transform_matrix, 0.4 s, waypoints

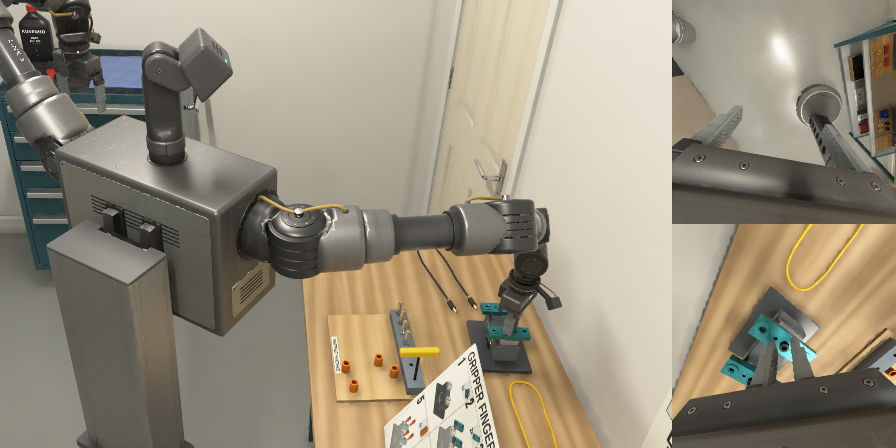R 525 -578 114, -1 0 -100, -99 16 1, 19. L 346 530 445, 0 0 -100, 0 -100 0, 110. Base. Camera -740 -729 1201, 74 37 -57, 48 -87 6
right matrix: -0.156 -0.988 -0.006 0.525 -0.988 0.156 -0.001 -0.578 0.002 0.006 -1.000 0.114; gripper: 0.019
left matrix: 1.000 0.000 0.000 0.346 0.000 -1.000 0.000 0.530 0.000 0.000 -1.000 0.445; gripper: 0.110
base: 0.000 0.000 0.000

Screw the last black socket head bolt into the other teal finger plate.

right matrix: -0.163 -0.987 -0.006 0.524 -0.987 0.163 -0.001 -0.578 0.002 0.006 -1.000 0.114; gripper: 0.000
left matrix: 1.000 0.000 0.000 0.346 0.000 -1.000 -0.001 0.530 0.000 0.001 -1.000 0.445
